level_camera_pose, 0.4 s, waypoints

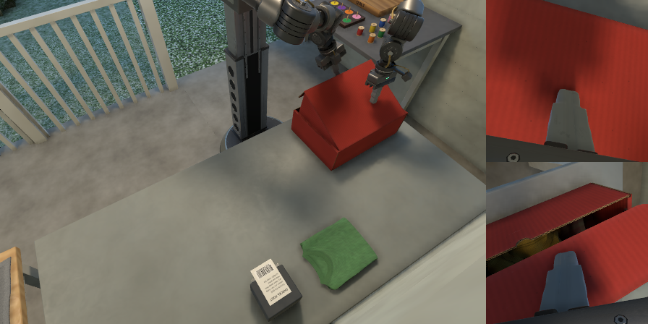R 359 786 998, 43 90 -3, 80 -37 47, 0. L 486 807 856, -2 99 -17, -85 -10 -51, 0. Base. Camera 1777, -4 82 58, 100 5 0
R590696499543590497580463547000 L621702464498599483415490449000 B500500500

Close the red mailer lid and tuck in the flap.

R590699498544590496581463546003 L621703464498599484415490448000
